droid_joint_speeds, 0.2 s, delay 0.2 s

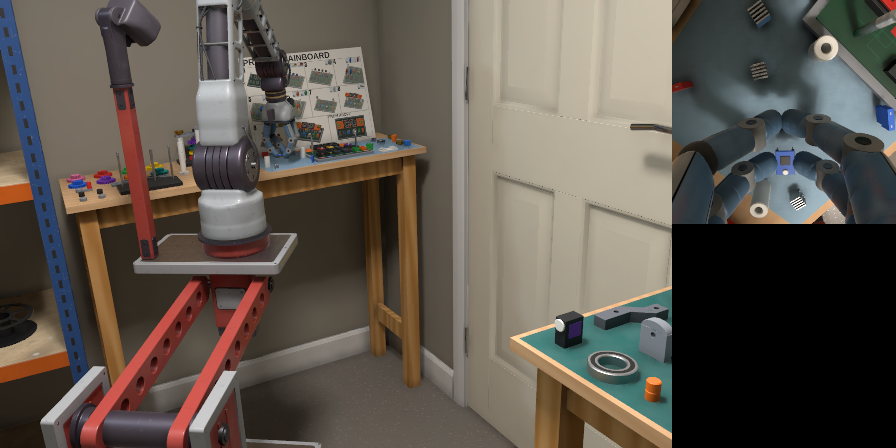R joints 4 5 127 -1 42 100, 725 -30 886, 10 -2 -99, -22 -97 0, 0, tips 18 -8 146, 18 5 146, -18 14 147, -18 -13 147. Torso joints 262. Base. Camera -1076 -506 1272, 93 17 -32, 16 -98 -6

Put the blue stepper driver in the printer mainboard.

[0.04, 0.01, 0.00, 0.14, -0.05, -0.81, 1.00, 0.000, 0.000, 0.000, 0.000, 0.000, 0.000, 0.000, 0.000, 0.000, 0.000, 0.000, 0.000, 0.000, 0.000, 0.000, 0.00]
